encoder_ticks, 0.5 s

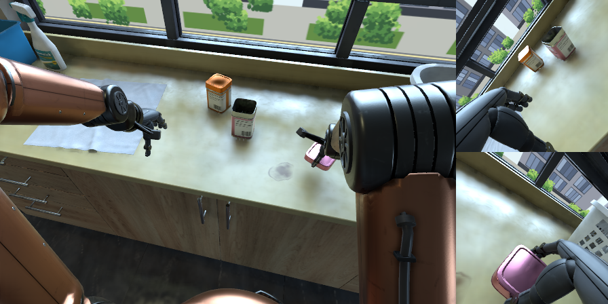R joints -41 49 -48 108 11 -1 31, 570 -143 928, 12 18 -98, 88 -48 2, 78, tips 12 -4 104, 20 86 105, 5 86 106, -8 36 47. L joints -7 9 -26 121 -7 10 -17, 456 302 1008, 0 0 -100, -100 0 0, 81, tips 13 10 103, 18 -89 104, 3 -89 105, -11 -90 102. Torso joints 97. Camera 56 17 1483, 63 15 -76, 22 -97 0
1578,2603,1502,3277,2174,2037,2399,78,12,-4,104,20,86,105,5,86,106,-8,36,47,1966,2150,1755,3426,1964,2159,1858,81,13,10,103,18,-89,104,3,-89,105,-11,-90,102,97

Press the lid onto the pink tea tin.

1554,2583,1519,3177,2148,2148,2368,63,12,10,105,19,78,107,5,80,106,-8,36,47,1965,2150,1755,3426,1964,2159,1859,81,13,10,103,18,-89,104,3,-89,105,-11,-90,102,97
